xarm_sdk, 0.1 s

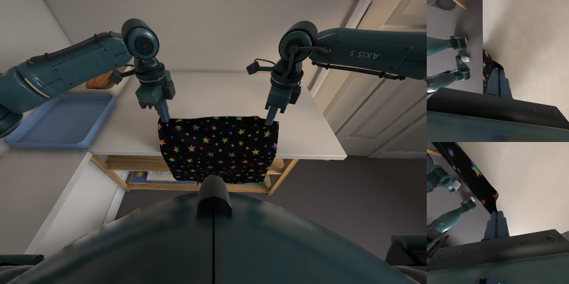R 461 -170 914, 0 0 -100, 92 -38 0, 2. L 468 147 915, -1 -1 -100, 99 -17 -1, 2. Base. Head 0 52. Camera 105 0 1250, 62 0 -78, 0 -100 0
right.set_servo_cartesian([460.6, -169.8, 913.6, -179.8, 0.3, 67.6])
right.set_gripper_position(17)
left.set_servo_cartesian([468.5, 146.9, 915.3, -179.7, 0.4, 80.4])
left.set_gripper_position(17)
base.move(0.0, 0.0, 0.0)
head.move(0.0, 51.5)

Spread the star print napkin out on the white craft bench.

right.set_servo_cartesian([483.0, -170.0, 908.0, -180.0, 0.1, 65.1])
right.set_gripper_position(27)
left.set_servo_cartesian([491.8, 147.0, 910.2, -179.8, -0.1, 81.3])
left.set_gripper_position(34)
base.move(0.2, 0.0, 0.0)
head.move(0.2, 51.4)
